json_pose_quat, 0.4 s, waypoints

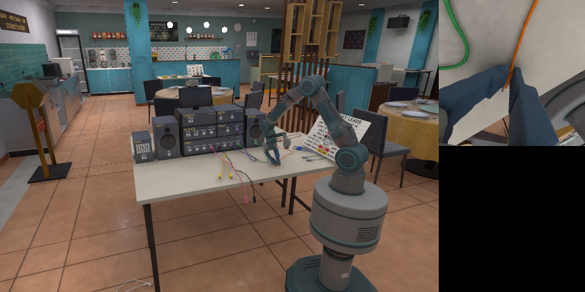R 395 219 813, -31 -22 -92, -55 -75 37, 7. Base. Camera -1006 892 1511, 91 -20 -36, -21 -98 -1
{"arm": {"position": [0.395, 0.219, 0.813], "rotation": [0.159, 0.929, -0.315, -0.112], "gripper": 0.007}, "base": [0.000, 0.000, 0.000]}

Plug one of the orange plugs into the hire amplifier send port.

{"arm": {"position": [0.309, 0.284, 0.812], "rotation": [0.131, 0.845, -0.498, -0.144], "gripper": 0.008}}
